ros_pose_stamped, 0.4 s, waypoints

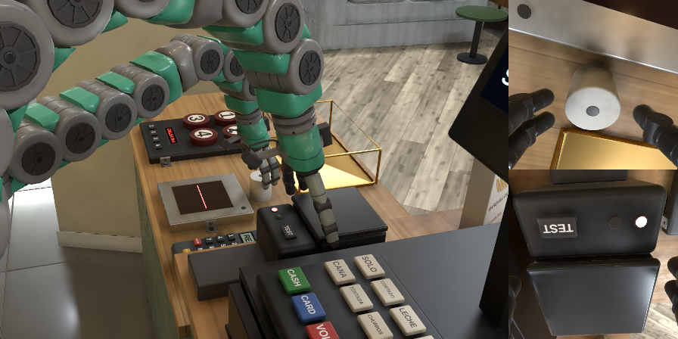R 642 -202 267, 21 -11 -97, 46 89 -1, 126, tips 0 -75 146, 12 74 147, -12 74 147. L 905 173 66, 20 -5 -98, 27 96 0, 70, tips 0 45 146, 12 -43 147, -12 -43 147. Camera 42 -686 771, 61 62 -50, 72 -69 2
right_pose: {position: {x: 0.6415, y: -0.2023, z: 0.2669}, orientation: {x: 0.237, y: 0.964, z: -0.031, w: 0.114}}
right_gripper: {position: 0.1261}
right_thumb: {thumb_x: 0.0000, thumb_y: -0.0749, thumb_z: 0.1456}
right_index: {index_x: 0.0115, index_y: 0.0737, index_z: 0.1467}
right_middle: {middle_x: -0.0115, middle_y: 0.0737, middle_z: 0.1467}
left_pose: {position: {x: 0.9048, y: 0.1733, z: 0.0658}, orientation: {x: 0.137, y: 0.985, z: -0.012, w: 0.102}}
left_gripper: {position: 0.0702}
left_thumb: {thumb_x: 0.0000, thumb_y: 0.0446, thumb_z: 0.1457}
left_index: {index_x: 0.0115, index_y: -0.0427, index_z: 0.1470}
left_middle: {middle_x: -0.0115, middle_y: -0.0427, middle_z: 0.1470}

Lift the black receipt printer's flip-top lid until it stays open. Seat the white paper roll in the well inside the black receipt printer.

right_pose: {position: {x: 0.6439, y: -0.2028, z: 0.2575}, orientation: {x: 0.231, y: 0.966, z: -0.028, w: 0.112}}
right_gripper: {position: 0.1014}
right_thumb: {thumb_x: 0.0000, thumb_y: -0.0622, thumb_z: 0.1456}
right_index: {index_x: 0.0115, index_y: 0.0622, index_z: 0.1471}
right_middle: {middle_x: -0.0115, middle_y: 0.0622, middle_z: 0.1471}
left_pose: {position: {x: 0.9072, y: 0.1733, z: 0.0535}, orientation: {x: 0.137, y: 0.985, z: -0.013, w: 0.103}}
left_gripper: {position: 0.0396}
left_thumb: {thumb_x: 0.0000, thumb_y: 0.0278, thumb_z: 0.1458}
left_index: {index_x: 0.0115, index_y: -0.0264, index_z: 0.1470}
left_middle: {middle_x: -0.0115, middle_y: -0.0264, middle_z: 0.1470}
